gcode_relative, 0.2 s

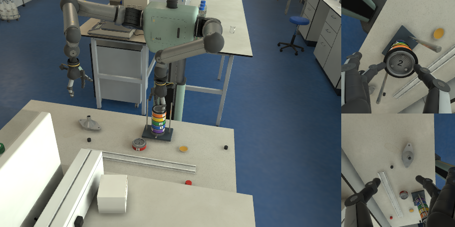R 481 -427 308, -2 0 -100, -98 18 2, 80, tips 0 -50 145, 23 103 129, 0 48 147, -23 103 129. L 375 10 210, -2 -1 -100, 81 58 -2, 63, tips 0 45 145, 23 -84 142, 0 -36 146, -23 -83 142. Base. Camera 1762 244 1162, -81 -10 -58, -17 98 7

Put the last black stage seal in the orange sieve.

T1 G91 G1 X0.0 Y0.0 Z0.0 A0.0 B0.0 C0.0 S80.4
T2 G91 G1 X0.0 Y0.0 Z0.0 A0.0 B0.0 C0.0 S81.7
T2 M100 (thumb) 0.0 6.0 0.0
T2 M100 (index) 0.0 -6.6 -4.6
T2 M100 (middle) 0.0 -11.1 0.4
T2 M100 (ring) 0.0 -9.4 -6.4
